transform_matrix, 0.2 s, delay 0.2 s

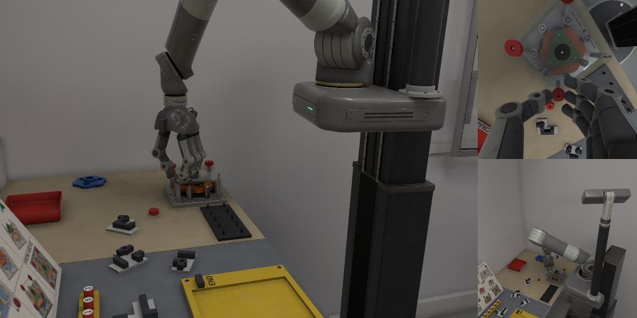R 466 -85 97, 0 0 -100, -81 59 0, 21, tips 0 -21 175, 30 20 177, 0 23 178, -30 21 177. Base. Camera 500 1081 467, -16 -95 -28, -99 16 2
matrix: -0.587 -0.810 -0.002 0.466 -0.810 0.587 0.004 -0.085 -0.003 0.004 -1.000 0.097; gripper: 0.021; thumb: 0.000 -0.021 0.175; index: 0.030 0.020 0.177; middle: 0.000 0.023 0.178; ring: -0.030 0.021 0.177
base: 0.000 0.000 0.000

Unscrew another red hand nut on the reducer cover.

matrix: 0.230 -0.973 -0.005 0.466 -0.973 -0.230 0.001 -0.084 -0.003 0.005 -1.000 0.097; gripper: 0.005; thumb: 0.000 -0.012 0.172; index: 0.030 0.015 0.176; middle: 0.000 0.014 0.176; ring: -0.030 0.016 0.176
